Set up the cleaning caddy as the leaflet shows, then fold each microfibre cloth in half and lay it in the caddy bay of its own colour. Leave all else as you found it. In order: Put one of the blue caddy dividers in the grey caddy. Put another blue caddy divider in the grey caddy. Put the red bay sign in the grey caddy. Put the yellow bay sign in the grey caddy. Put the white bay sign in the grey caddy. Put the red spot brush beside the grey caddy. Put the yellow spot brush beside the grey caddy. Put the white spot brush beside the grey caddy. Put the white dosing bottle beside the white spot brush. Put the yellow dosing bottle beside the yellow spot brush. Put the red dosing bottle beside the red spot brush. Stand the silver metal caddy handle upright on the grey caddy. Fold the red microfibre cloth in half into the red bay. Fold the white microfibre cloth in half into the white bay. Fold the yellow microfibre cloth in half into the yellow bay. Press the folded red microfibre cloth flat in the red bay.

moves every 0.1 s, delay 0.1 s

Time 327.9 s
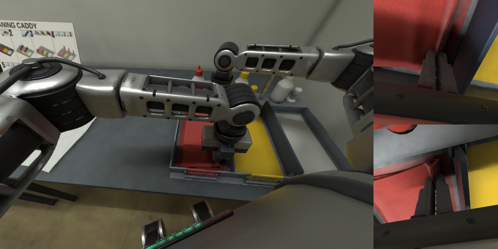C550 R527597345500600500600500492004e592537316 L523598295500600500600500493010e451534290 E480550

R503497500500500500515 L503496500
R502497500 L502496501500500500506
R501495500 L501496501
R502492500 L502494500
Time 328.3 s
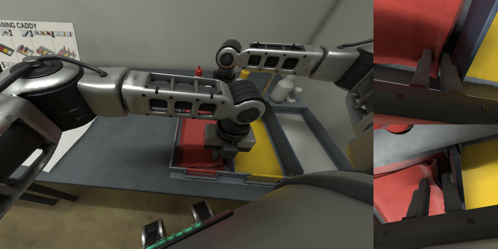C550 R528596345500600500600500492019e593536315 L524596295500600500600500493019e452534290 E480550

R503489500500500500503 L503490500500500500503
R503484499 L504484500
R502479498500500500505 L504478500500500500505
R499471497 L499469500
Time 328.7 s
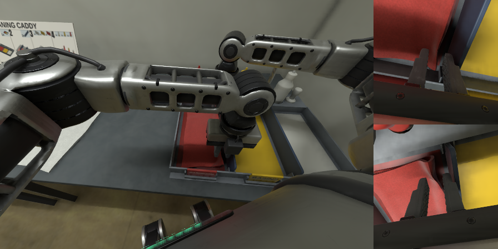C550 R529590345500600500600500492027e594535314 L525591295500600500600500493027e453532289 E480550

R495464498500500500509 L494462501500500500509
R489460500e491484506 L489459501e490477499
R486462502500500500508e487483508 L486461501500500500508
R487471502 L486471502
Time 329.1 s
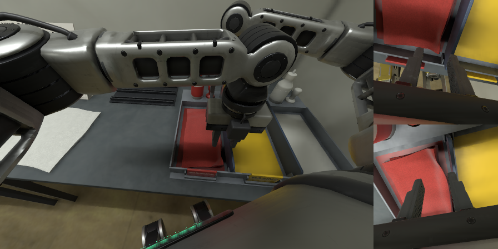C550 R526575344500600500600500492044e593531315 L522576296500600500600500493044e451525289 E480550

R490482501 L489483502
R494491501 L494492501
hold
hold
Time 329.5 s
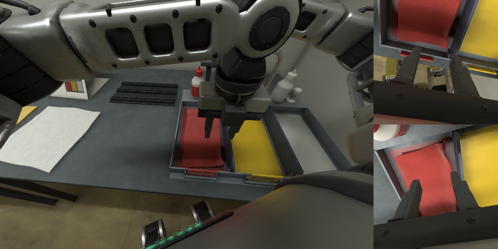C550 R523568345500600500600500492044e588526318 L518568296500600500600500493044e447521289 E480550

hold
R500500500
B499500500
B492500500
B483500500
B479500500
